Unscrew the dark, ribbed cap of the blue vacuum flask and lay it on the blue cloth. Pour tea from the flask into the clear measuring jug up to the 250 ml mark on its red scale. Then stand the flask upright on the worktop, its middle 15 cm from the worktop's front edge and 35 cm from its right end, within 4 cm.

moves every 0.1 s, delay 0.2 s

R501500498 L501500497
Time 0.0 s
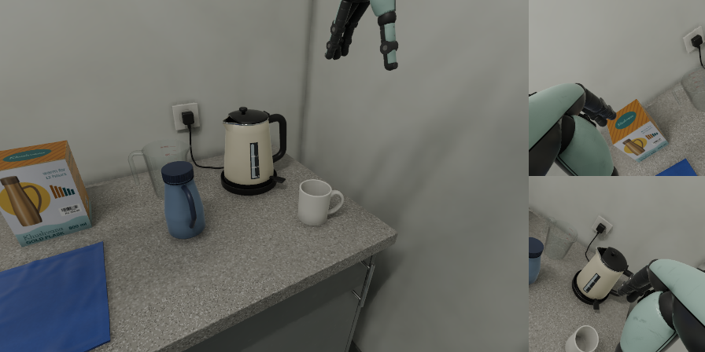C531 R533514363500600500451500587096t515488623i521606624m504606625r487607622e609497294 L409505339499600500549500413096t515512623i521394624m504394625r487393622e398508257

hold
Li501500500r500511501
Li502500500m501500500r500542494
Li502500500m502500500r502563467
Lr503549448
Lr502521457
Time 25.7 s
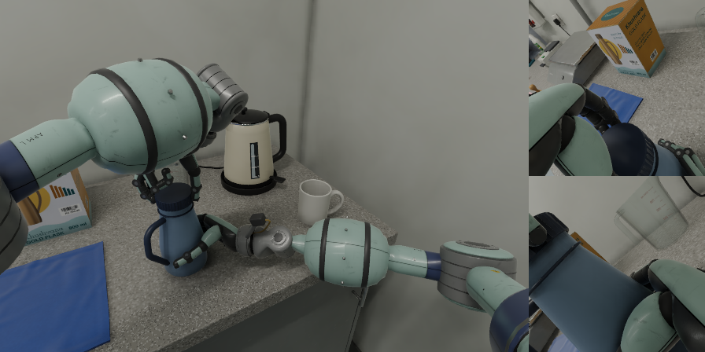C531 R452603357410517460459499591085t515492624i521594626m504589627r488593623e582587321 L457573358500600500600500496060t517492625i523417626m506417625r490457555e444527282

L483483489500503499500
L471490486500505500500
L461497482500507500500
R499497498m500478497r500495500 L455501479500508500500e447500485
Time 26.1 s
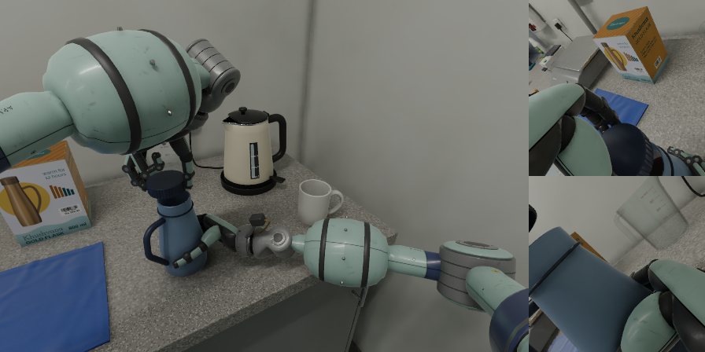C531 R452603357410517460459499591085t515492624i521594626m504590627r488593623e581587321 L451566355500600500600500493060t516492625i523417626m506417625r490457555e433522279

R499493498 L452503478500508500500e450493479
R499486498 L452503478500508500500e454493476
R499477499 L452503477499508500500e456500475
R498471500500500501500 L453503476499508500500e459505475
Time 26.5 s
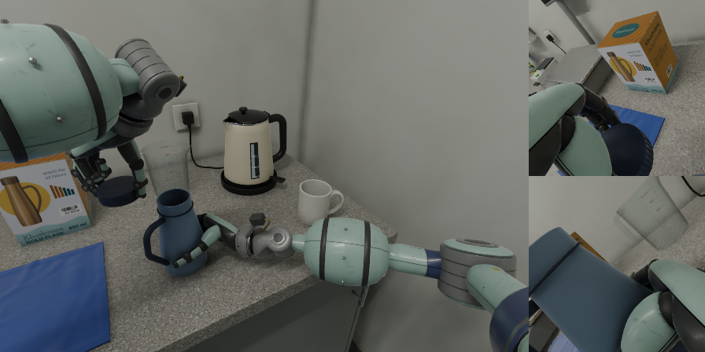C531 R452602357410518460459500591085t514492624i520594626m503590627r487593623e582583323 L431566347499600500598501481060t516492625i523417626m506417625r490457555e409518269

R492472503498501501500 L455507477500509500500e461509474
R486477508496502500500 L458513479500509500500e466513475
R478482515494503501500 L464523483499509500500e472518479
R473489519492504502500 L471533486499509500500e477523483
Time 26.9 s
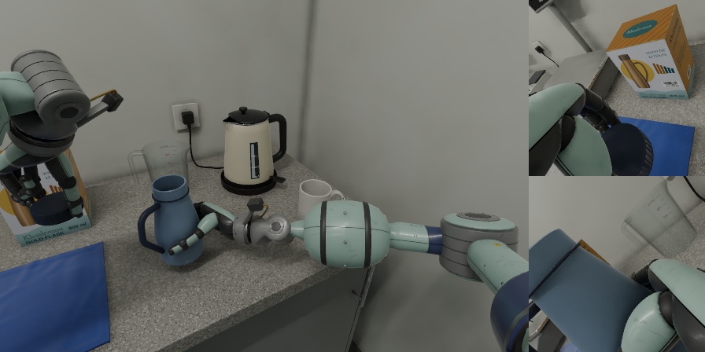C531 R449593359410515460460502592085t514492624i520594626m503590627r487593623e579571329 L411570338499600500595501468060t516492625i523417626m506417625r490457555e390519255

R471490520491504502500 L476541488500510500500e479531486
R471491521492505501500 L479544489500510500500
R471490520492505502500 L483544490500508500500
R471489519492505502500t503531503i500489502r500494501 L488543492501506500500
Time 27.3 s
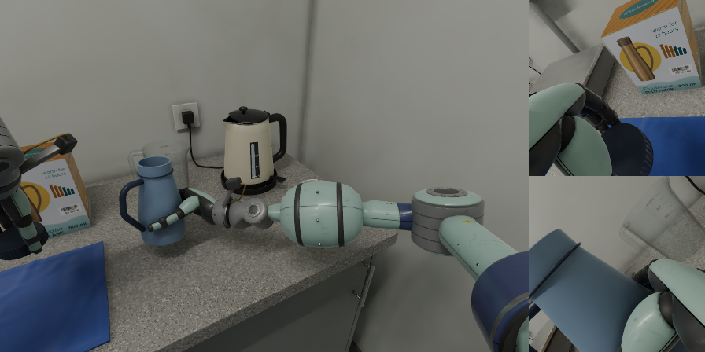C531 R438589368407508463464513593085t514492624i520594626m503590627r487593623e566568334 L398585333500600499589500454060t516492625i523417626m506417625r490457555e379529245

R471490520491505502500 L494541495
R471489521491505502500 L498537497500501500500e503521508
R473492519491504501500r501495500 L500529498
R477491518491504502500 L501520498t500467494i499517498
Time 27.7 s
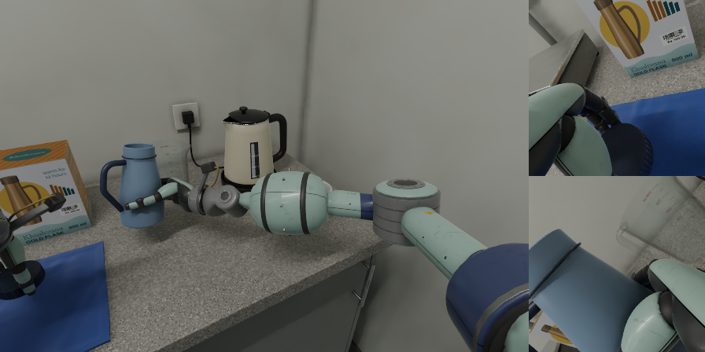C531 R424586379405500469470525592085t514493624i520596626m503590627r486593623e550568336 L393604331500600500585500448060t516492625i523417626m506417625r490457555e376539243

R484495513490504502500 L501512497
R492499509489503503500 L502506497t500474497i499513499m500513498
R499500507488502504500 L502501498t501491500i499504500m500505500
R504503505488501504500 Lt501500500i499500500m499500500
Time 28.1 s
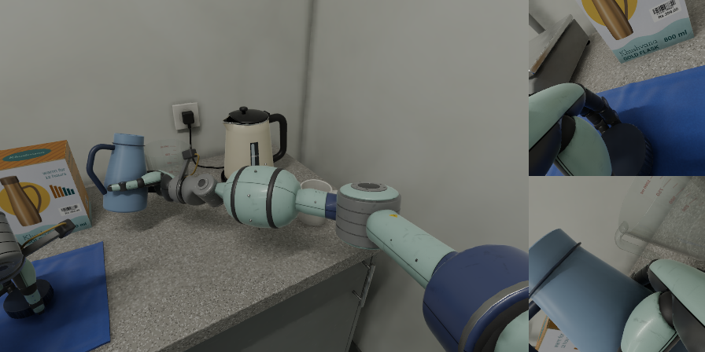C531 R414585387404492474473537589085t514493624i520596626m503590627r487593623e539570335 L393613331500600500585500448060t514492624i524417626m506417625r490457555e377543244

R504498504488500503500 Lt501500500i500499500m500499500
R504494502488500503500 Lt501500500i500499500
R503487502490501504500 Li500499500m500499500
R503485501490501503500 Lt500502500i500497500m500497500
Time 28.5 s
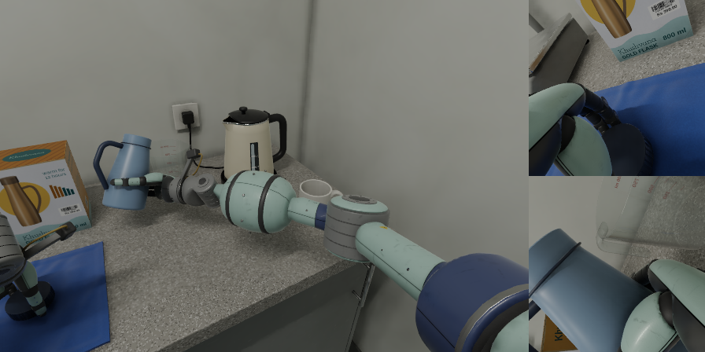C531 R415586391404482477471552580085t515493624i520596626m503590627r487593623e537573333 L393613331500600500585500448064t515494624i524415626m506416626r490457555e376543244

R503483500490500503500 Lt500506500i500493500m500493500r500501503
R503483500491500503500 Lt500508500i500491500m500491500r500501505
R503486500493500502500 Lt500507500i500492500m500492500r500501505
R502487499495500502500 L501498498t500503500r500501506
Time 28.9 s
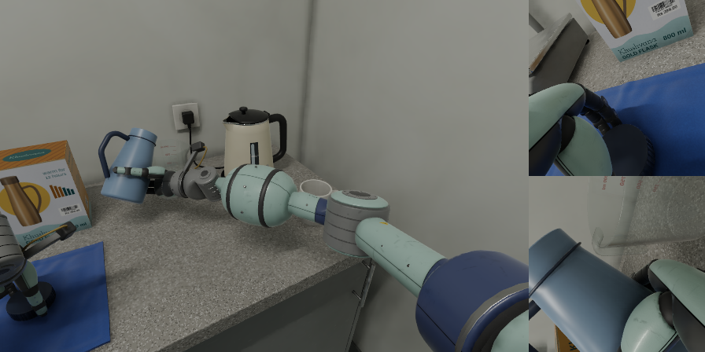C531 R415581393406473481468563571085t515493624i520596626m503590627r487593623e537571334 L393613331500600500585500448074t515498625i524410626m506410626r490458557e376543244

L501491498i500499500r500501505
L501482497r500501504
L501471495t500499500
R502495497 L501463492e500484498
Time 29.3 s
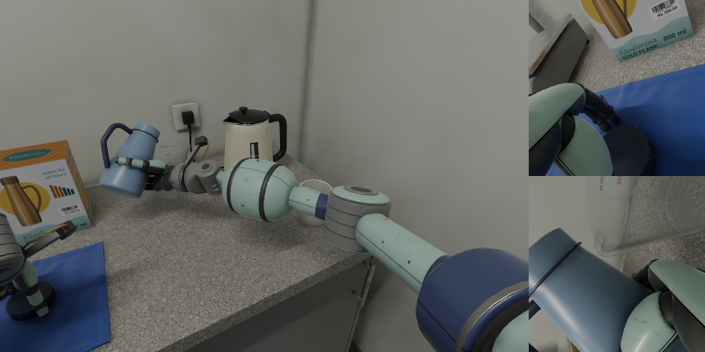C531 R416579394406469483466567566085t515493624i520596626m503590627r487593623e537570334 L393611331500600500585500448084t515503625i524404626m506404626r490459564e376541243

L501457485e499480495
L501454479e496482489
Rt500530503i500487502m502478496 L501454475500501500500e495483485
L501455473e496483485
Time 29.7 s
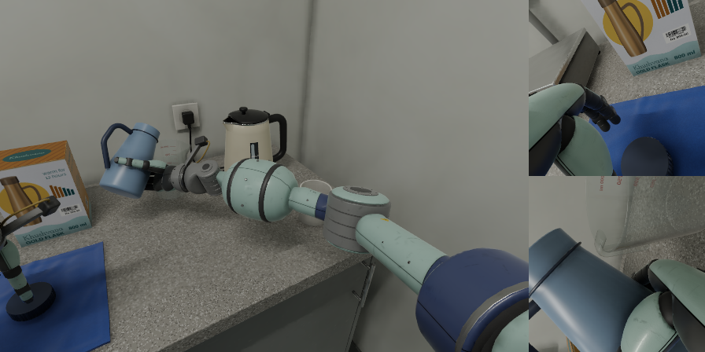C531 R416579394406469483466566567085t515493624i520596626m503590627r487593623e537570334 L393595326500600500585500448083t515502625i524404626m506404626r490459566e374532237

R502495496500501499500 L501463477e497487488
L501474484
L501486491
hold
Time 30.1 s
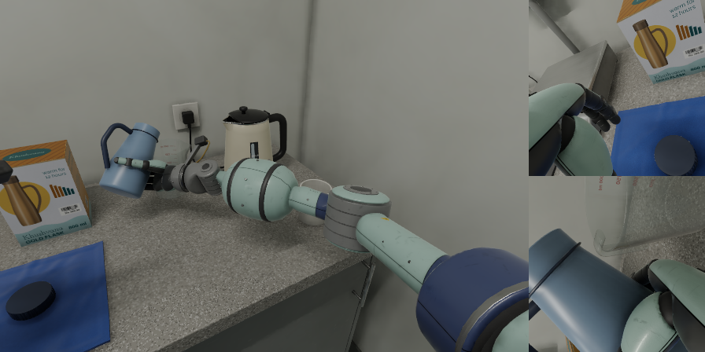C531 R416579394406470484467567566085t514493624i520596626m503590627r487593623e537569335 L392578317500600500585501447083t515502625i524404626m506404626r490459566e371525229

L501499498
hold
hold
hold
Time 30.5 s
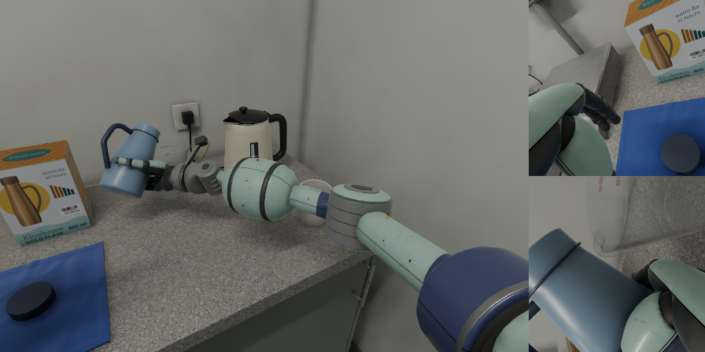C531 R416579394406470484467567566085t514493624i520596626m503590627r487593623e537569335 L393576316500600500585500447083t515502625i524404626m506404626r490459566e371524228

R501494496
R502493495 L502498497
hold
hold
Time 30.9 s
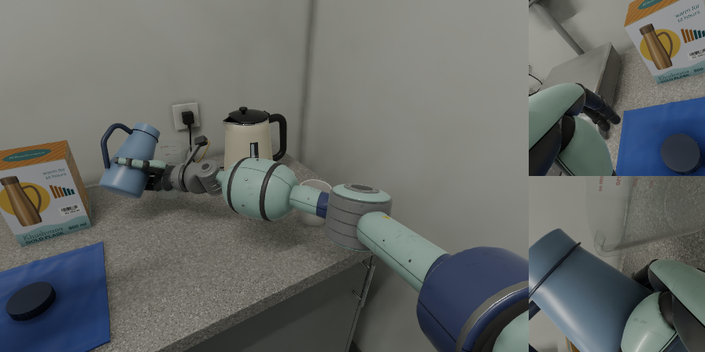C531 R416578394406470484467567566085t514493624i520596626m503590627r487593623e538569335 L393576316500600500585500447083t515502625i524404626m506404626r490459566e371524229

hold
R500488501495501503500t502530503
R499482506489502505500
R500482506487501505500e475504495
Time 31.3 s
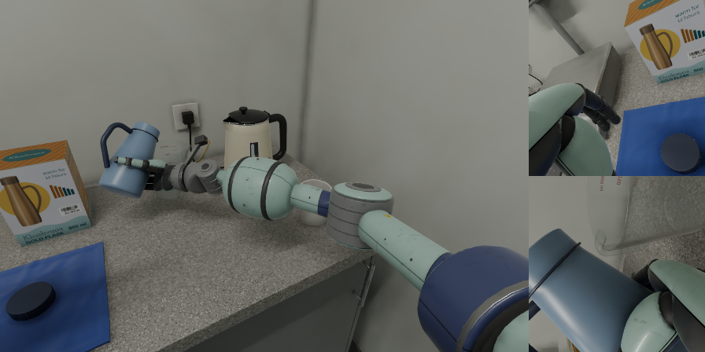C531 R416578394406469484467567566085t514493624i520596626m503590627r487593623e537568335 L393575316500600500585500447083t515502625i524404626m506404626r490459566e371524229

R502485504487501505500
R504489503486501504500t501537503i500482502m501481496r501499499
R505486503487500505500
R504487501487500505500
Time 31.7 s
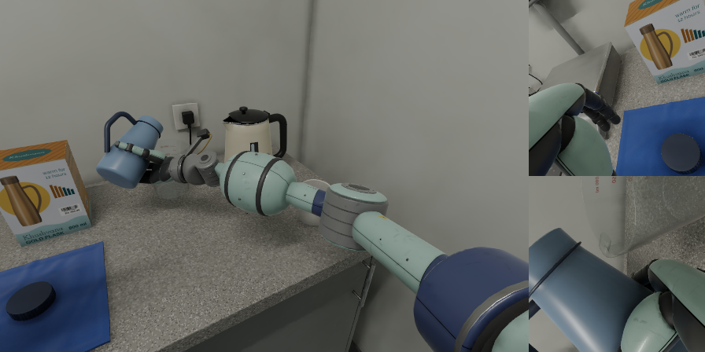C531 R416572398409459493462577552085t515493624i520596626m503590627r487593623e535568335 L393575316500600500585500447083t515502625i524404626m506404626r490459566e371524229

R502491499487501504500e481504495
R502492498491500502500e480504495
R502494496496500501500e482502496
R502493497498501501500e482500497
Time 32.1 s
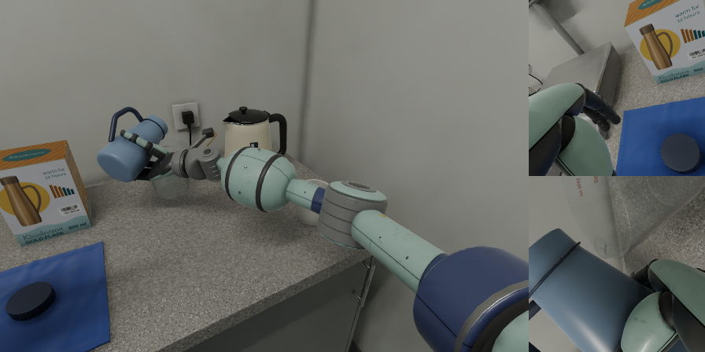C531 R416569400412452502456583536086t515493624i521597625m503591627r488595622e534569334 L393575316500600500585500447083t515502625i524404626m506404626r490459566e371524228

Re483500496
R502494497499500500500
R502494497498500501500
R502494497498500501500
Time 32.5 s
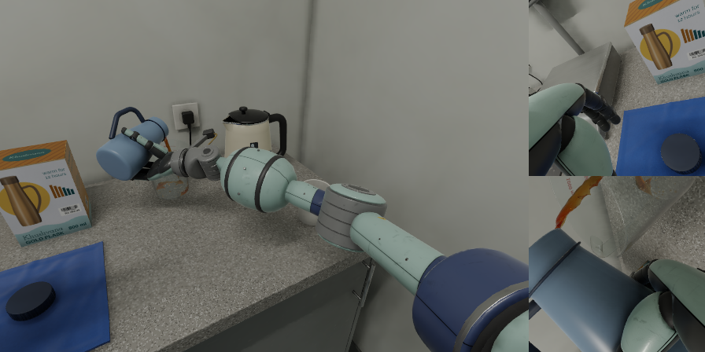C531 R416569400413451504455583533086t515493624i521597625m503591627r488595622e534569334 L393575316500600500585500447083t515502625i524404626m506404626r490459566e371524229

R502495496498500500500
hold
R502494497499500500500
R502494497498500501500
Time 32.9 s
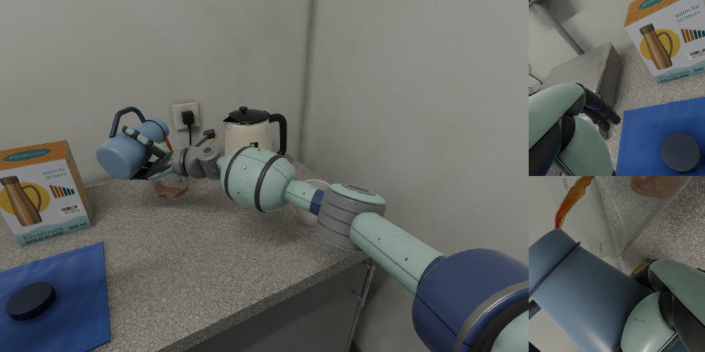C531 R417568401413451506454584529086t515493624i521597625m503591627r488595622e535569334 L393575316500600500585500447083t515502625i524404626m506404626r490459566e371524228

R502494497498500501500
R502495496498501500500
R502495497500501500500
R502497496507500498500
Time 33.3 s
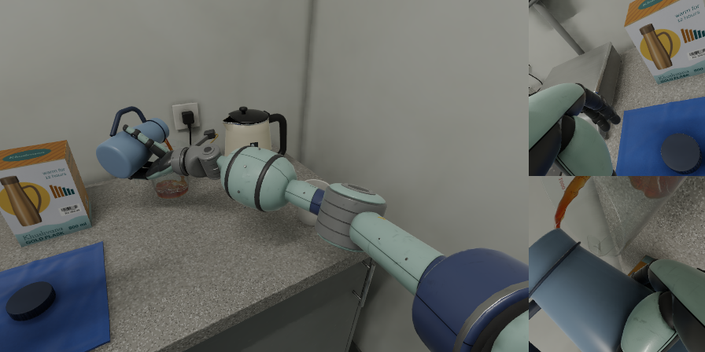C531 R417568401414450507453584526086t515493624i521597625m503591627r488595622e535569335 L393575316500600500585500447083t515502625i524404626m506404626r490459566e371524229

R501499494514500495500
R500493493518500493500
R500485492518500494500
R501476494511500496500t501537502m501480496r500496500
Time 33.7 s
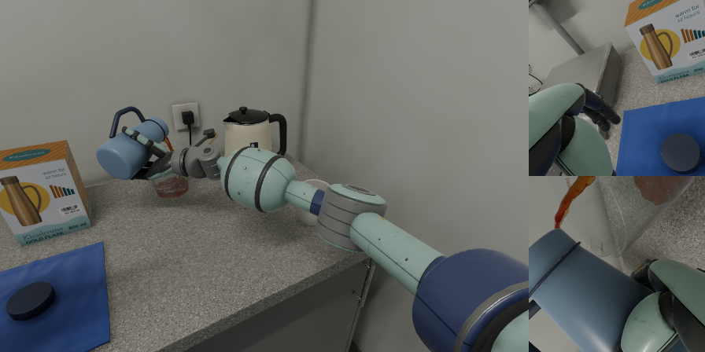C531 R416569400412453501457582537086t515493624i521597625m503591627r488595622e535568335 L393575316500600500585500447083t515502625i524404626m506404626r490459566e371524229

R502474495504500498500e487485502
R503479497e487490500
Re485499497
hold
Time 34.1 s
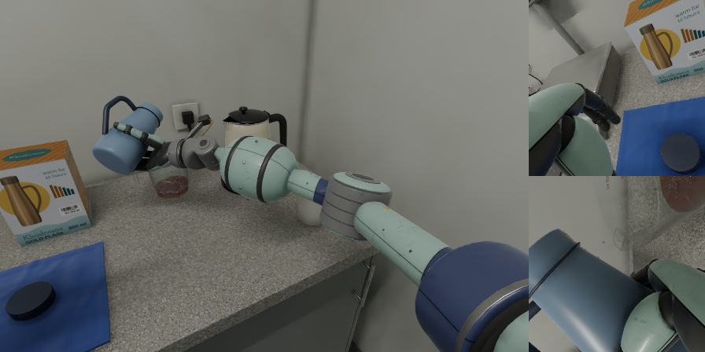C531 R416561399410457495460578548085t514494624i521597625m503591627r487595622e537562337 L393575316500600500585500447083t515502625i524404626m506404626r490459566e371524229

hold
hold
hold
hold
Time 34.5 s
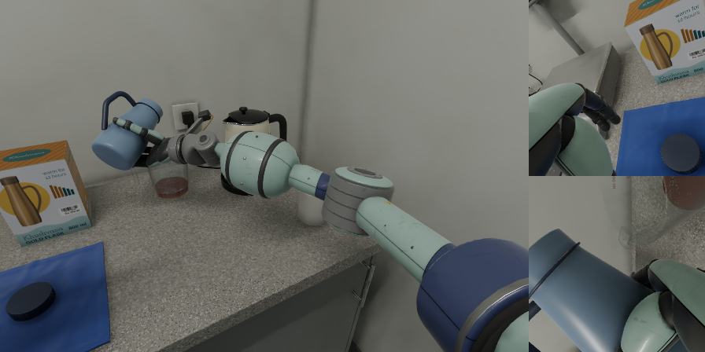C531 R416561399410457495460578548085t514494624i521597625m503591627r487595622e537563336 L393576316500600500585500447083t515502625i524404626m506404626r490459566e371524228

hold
hold
hold
hold
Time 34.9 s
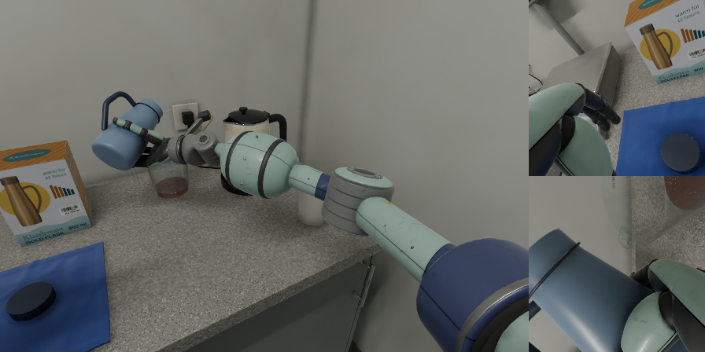C531 R416561399410457495460578548085t514494624i521597625m503591627r487595622e537563336 L393576316500600500585500447083t515502625i524404626m506404626r490459566e371524229

hold
hold
hold
hold
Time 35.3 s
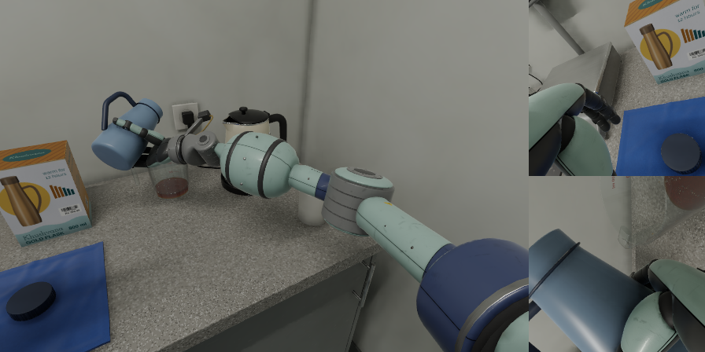C531 R416561399410457495460578548085t514494624i521597625m503591627r487595622e537563336 L393576316500600500585500447083t515502625i524404626m506404626r490459566e371524229

hold
hold
hold
hold
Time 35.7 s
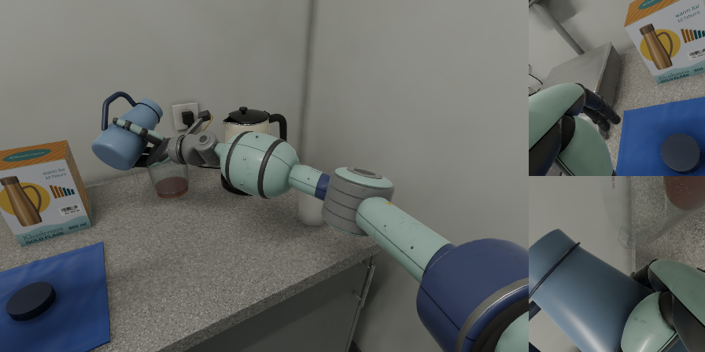C531 R416561399410457495460578548085t514494624i521597625m503591627r487595622e537563336 L393576316500600500585500447083t515502625i524404626m506404626r490459566e371524229

hold
hold
hold
hold
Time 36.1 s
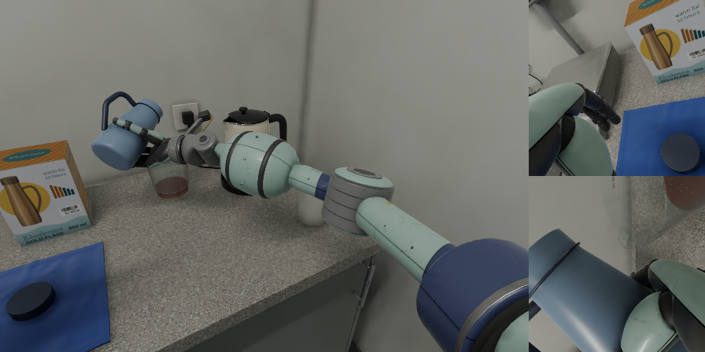C531 R416561399410457495460578548085t514494624i521597625m503591627r487595622e537563336 L393576316500600500585500447083t515502625i524404626m506404626r490459566e371524229

hold
hold
hold
R501506496
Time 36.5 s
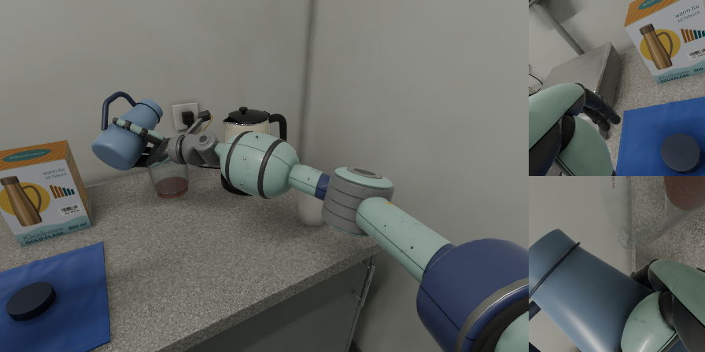C531 R416561399410457495460578548085t514494624i521597625m503591627r487595622e537563336 L393576316500600500585500447083t515502625i524404626m506404626r490459566e371524229

R502516496500500500500
R503518498495500502500
R503511501491501503500
R502503499489501504500
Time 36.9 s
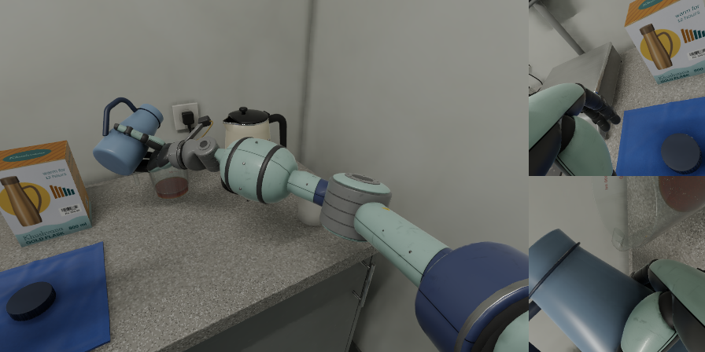C531 R416567399410457495460579546085t514494624i521597625m503591627r487595622e535568335 L393575316500600500585500447083t515502625i524404626m506404626r490459566e371524229

R502494498488500504500
R503492497489500503500
R503491497490500503500
R503493498493501503500
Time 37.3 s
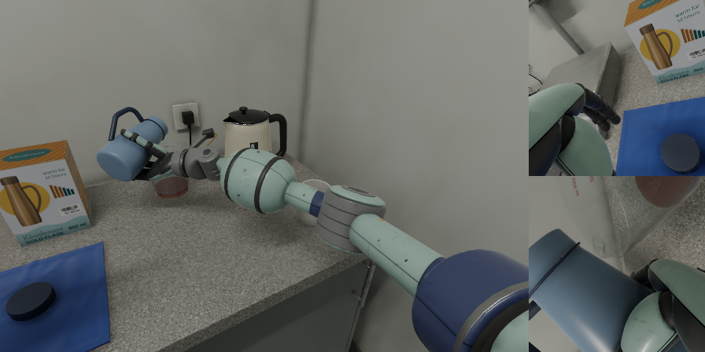C531 R416569401413451504455583532085t514494624i521597625m503591627r487595622e534569334 L393576316500600500585500447083t515502625i524404626m506404626r490459566e371524229

R502494498496501501500
R501495497498500500500
R502494497499500500500
R502495497499500500500
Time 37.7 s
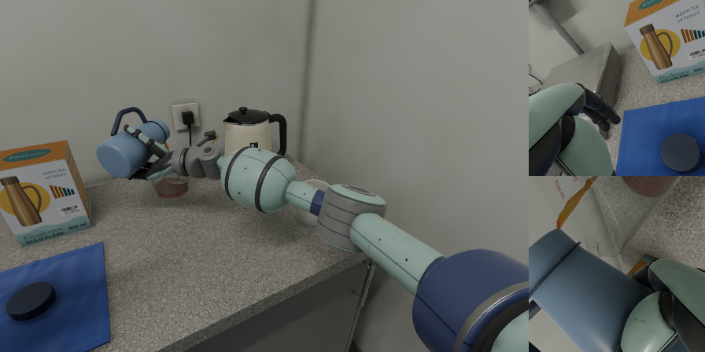C531 R417568401414449509452585524085t515494624i521597625m503591627r487595622e534569334 L393576316500600500585500447083t515502625i524404626m506404626r490459566e371524228

R503495497499500501500
R502494497499500501500
R502494497499500500500
R502493497498500500500
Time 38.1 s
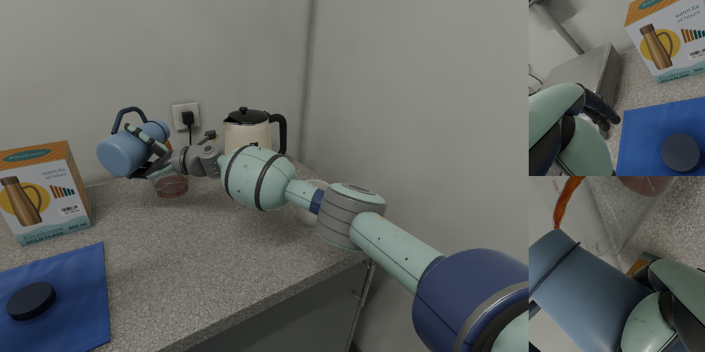C531 R417567401415448510451585521085t515494624i521597625m503591627r487595622e534569334 L393575316500600500585500447083t515502625i524404626m506404626r490459566e371524229

R502494497
R502493497499501501500
hold
R502499495507500497500
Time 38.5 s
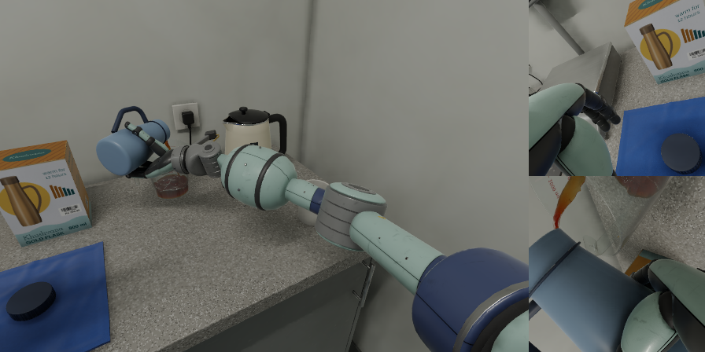C531 R417567402415448511451585519085t515494624i521597625m503591627r487595622e534569335 L393575316500600500585500447083t515502625i524404626m506404626r490459566e371524229

R501502494515500494500
R501495494518500494500
R501485495517500494500
R502479496511500496500
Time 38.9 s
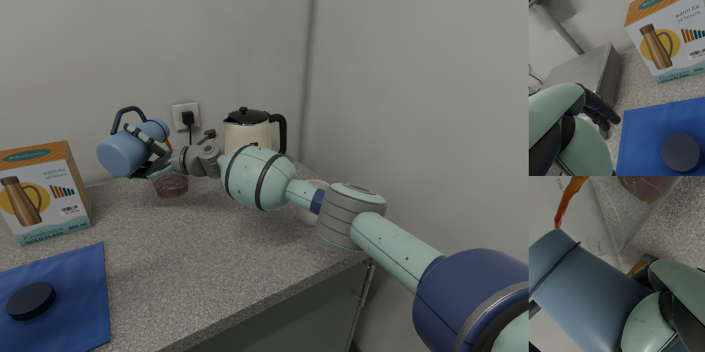C531 R417568401413451505454584530085t515494624i521597625m503591627r487595622e535569335 L393576316500600500585500447083t515502625i524404626m506404626r490459566e371524229

R501478496
R501485496
R502492497
hold
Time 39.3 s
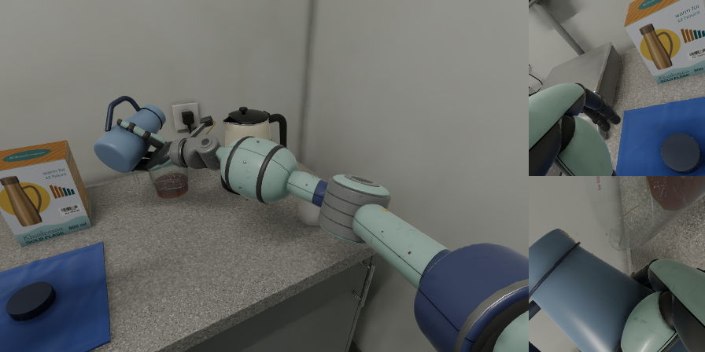C531 R416561400411454499458581541085t515494624i521597625m503591627r487595622e535564336 L393575316500600500585500447083t515502625i524404626m506404626r490459566e371524229

hold
hold
hold
hold
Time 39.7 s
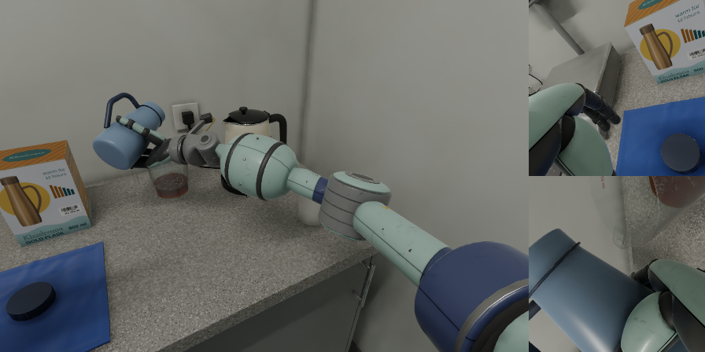C531 R416561400411454499458581540085t515494624i521597625m503591627r487595622e535564336 L393576316500600500585500447083t515502625i524404626m506404626r490459566e371524229

hold
hold
hold
hold
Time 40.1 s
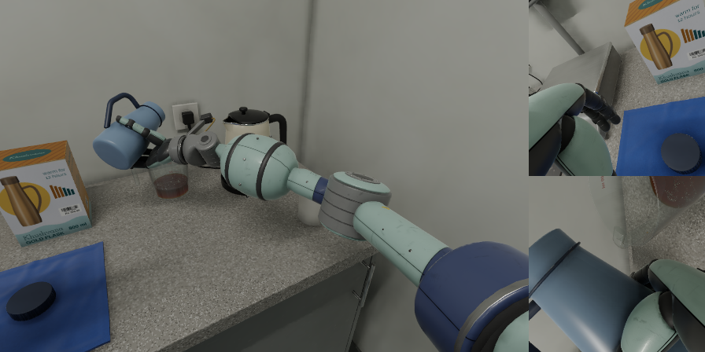C531 R416561400411454499458581540085t515494624i521597625m503591627r487595622e535564336 L393575316500600500585500447083t515502625i524404626m506404626r490459566e371524229

hold
hold
hold
hold
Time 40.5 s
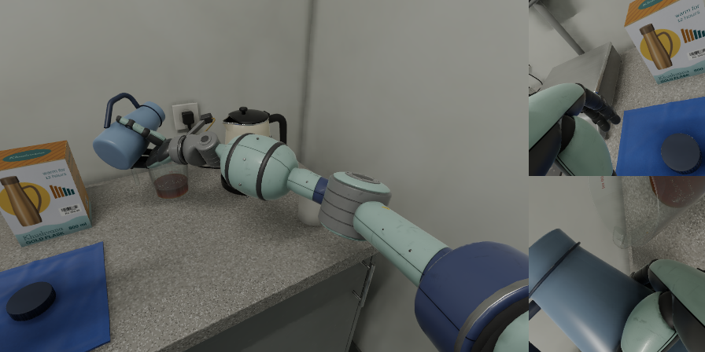C531 R416561400411454499458581540085t515494624i521597625m503591627r487595622e535564336 L393575316500600500585500447083t515502625i524404626m506404626r490459566e371524229

hold
hold
hold
hold
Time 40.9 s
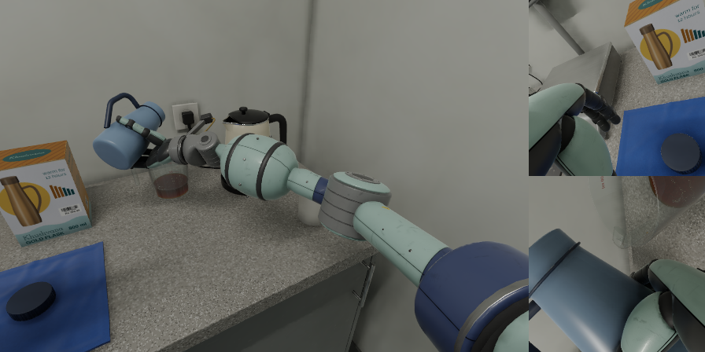C531 R416561400411454499458581540085t515494624i521597625m503591627r487595622e535564336 L393575316500600500585500447083t515502625i524404626m506404626r490459566e371524229

hold
hold
hold
hold
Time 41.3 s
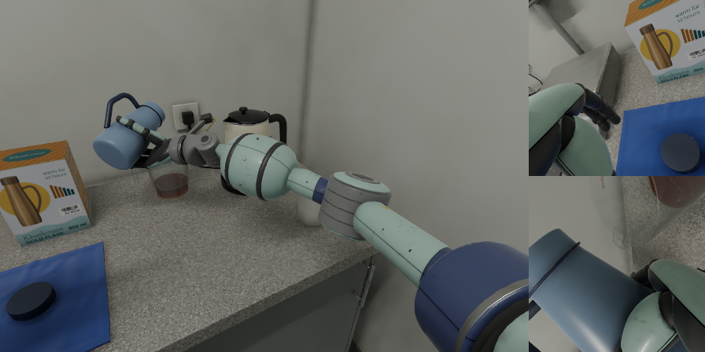C531 R416561400411454499458581540085t515494624i521597625m503591627r487595622e535564336 L393575316500600500585500447083t515502625i524404626m506404626r490459566e371524229

hold
R502497496
R502503496
R502510496
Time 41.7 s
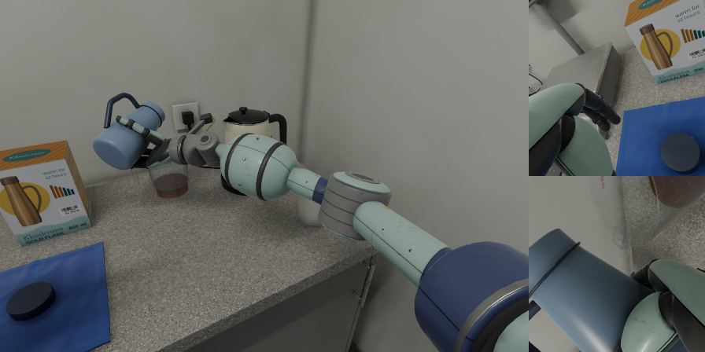C531 R416561400411454499458581540085t515494624i521597625m503591627r487595622e535565336 L393575316500600500585500447083t515502625i524404626m506404626r490459566e371524229

R502514497496501501500
R502512497491501503500
R502504497489500504500
R502495497490500504500
